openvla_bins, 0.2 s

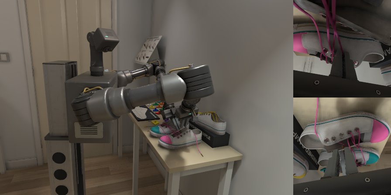R 197 148 994, -5 77 63, -91 23 -35, 12. L 179 177 1059, 34 90 -28, 91 -24 35, 3. Base. Camera 507, 4 -97 -25

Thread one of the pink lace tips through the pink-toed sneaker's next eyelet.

128 128 128 128 128 128 29 128 128 128 128 128 128 13 128 128 128
